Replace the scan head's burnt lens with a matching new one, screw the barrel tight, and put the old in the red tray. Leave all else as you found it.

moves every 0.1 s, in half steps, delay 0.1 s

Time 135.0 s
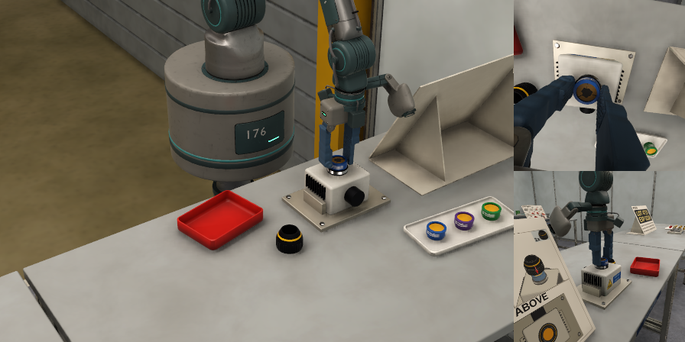C533 R545749636500600500592500540040e514608683

R499490503
R499488503
R499486503
R498478501
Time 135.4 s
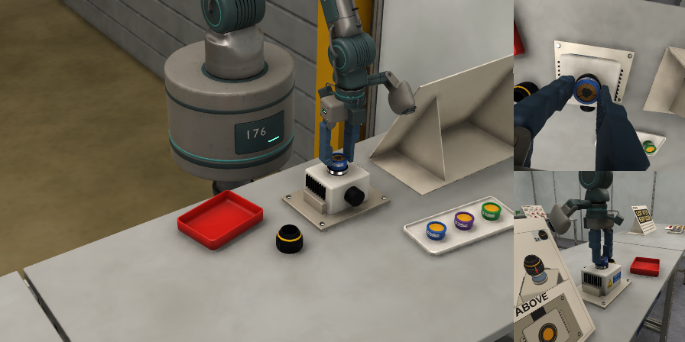C533 R545748636500600500592500540040e514607684

R496468499
R479468495
R447482487
R423496480
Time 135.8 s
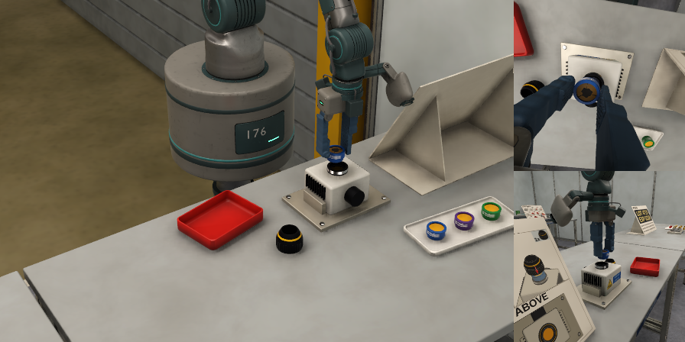C533 R540742634500600500592500540040e509604687

R416500478
R416502478
R416502478
R416504478
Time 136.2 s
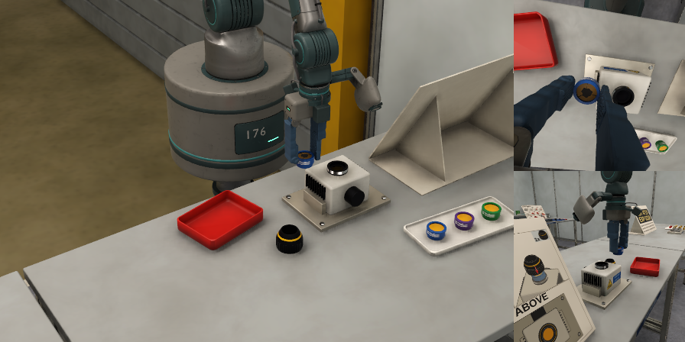C533 R524743630501600500592499540040e502603685

R418510477
R420516477
R420518477
R420520477
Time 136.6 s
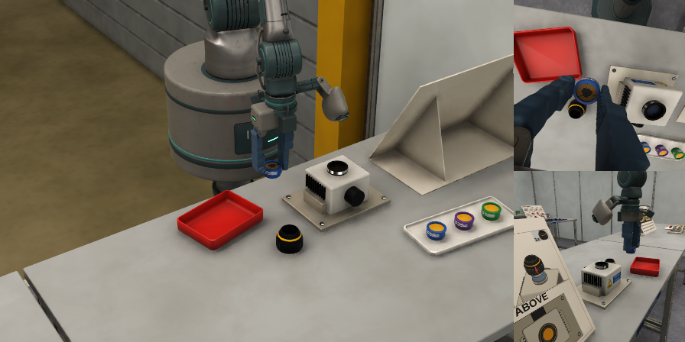C533 R506746624501600500592499540040e495604680

R423526478
R426532477
R429538478
R437548482
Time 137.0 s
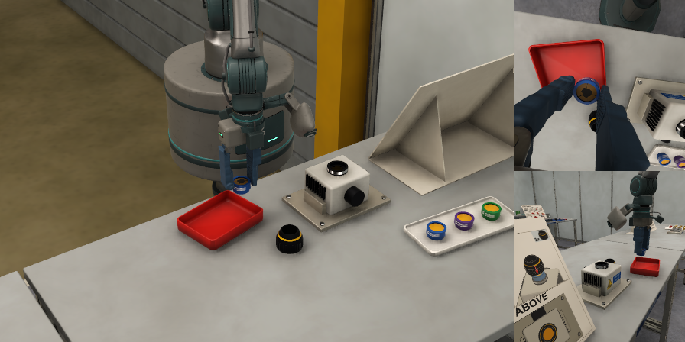C533 R489752619500600500592499540040e487608673

R451560485
R467562490
R484554495
R494534500
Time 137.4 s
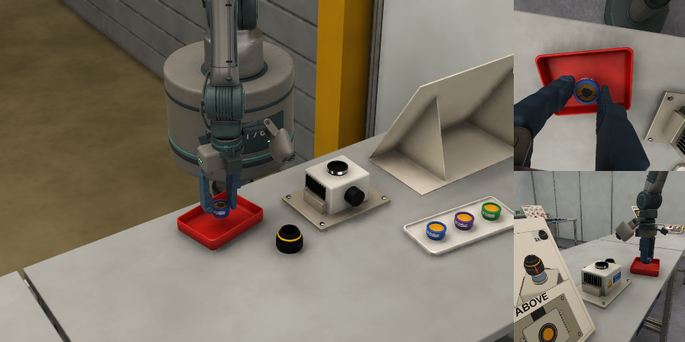C533 R479767615500600501592500540040e480618660

R499514503
hold
hold
hold
hold
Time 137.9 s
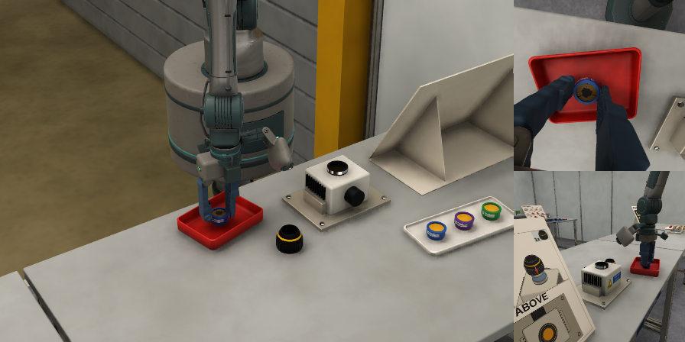C533 R479769615500600500592500540040e480620659

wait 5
R501500502
R501502502
R501504502
R501502502
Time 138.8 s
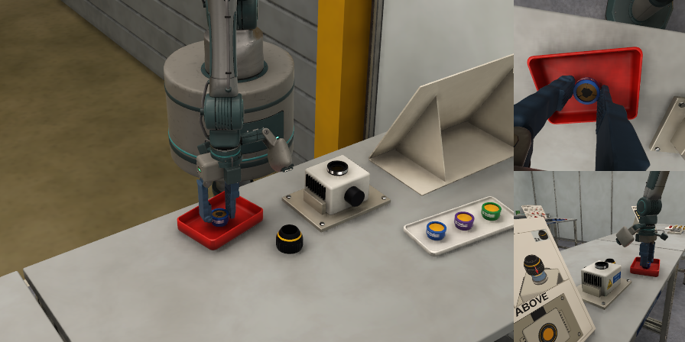C533 R479770615500600500592500540040e480620659

R501502502
R501504502
hold
R501502502
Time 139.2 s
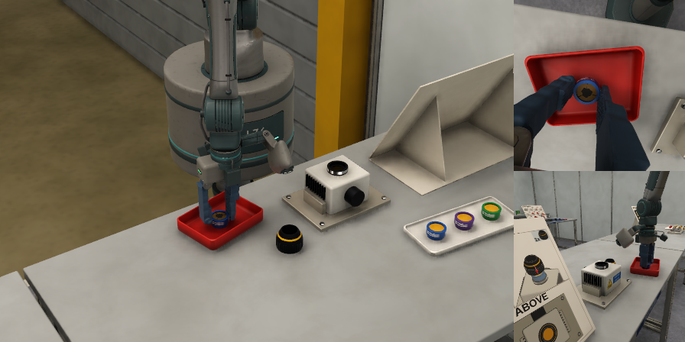C533 R479771615500600500592500540040e480621658

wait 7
R501500504
R501498504499500498515
R501498504499500498512
R501498504500500500500
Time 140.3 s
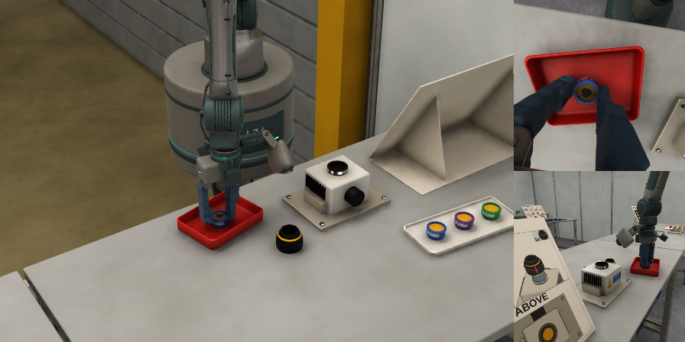C533 R479771615500600500592500540040e480621658

hold
hold
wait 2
R503492503
R506484504500500500503
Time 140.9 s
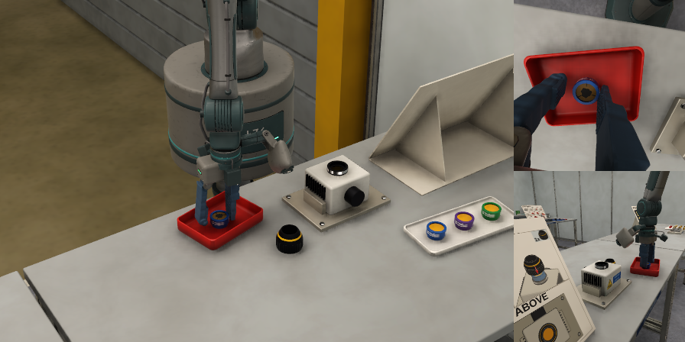C533 R479771615500600500592500540052e480621658

R505468502
R508450497
R523436488
R545434476
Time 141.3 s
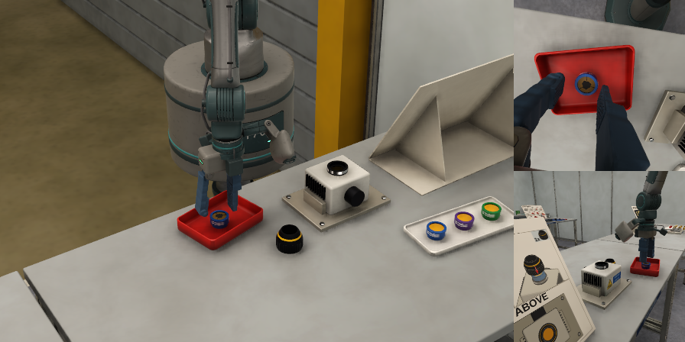C533 R481763614500600500592500540055e481617662

R567448466
R583466459
R591476456500500500505
R591482458
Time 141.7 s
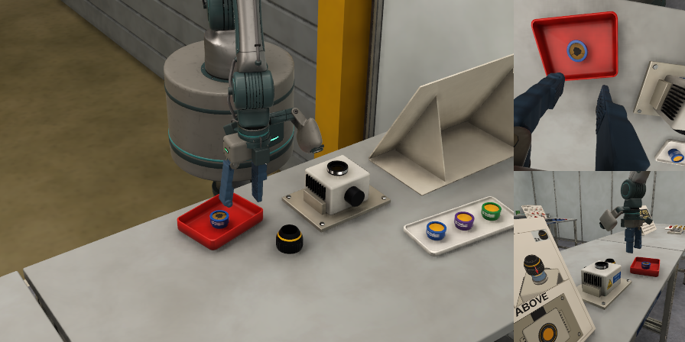C533 R496753606500600500592500540055e488614666

R591486464
R595488467499500498497
R596492471
R598496477
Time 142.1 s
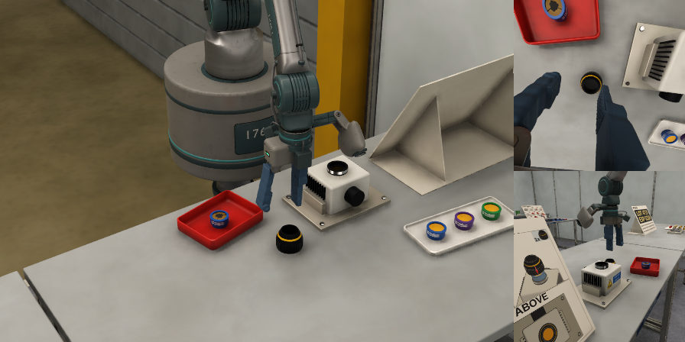C533 R517750598499600501592500540059e499617663

R598498483
R600498489
R602500495
R601500499
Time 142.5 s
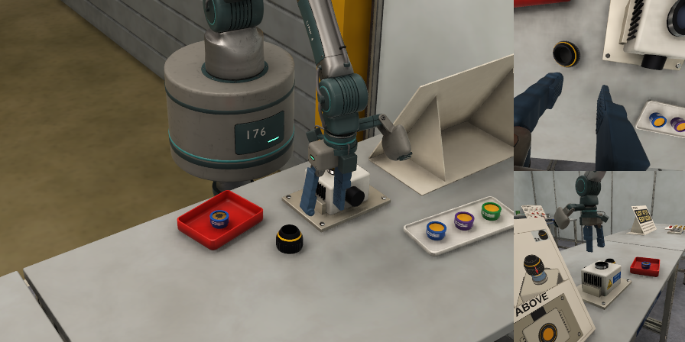C533 R541751594499600500592500540057e513624661

R602500501
R602498503
R601500505
R599506510
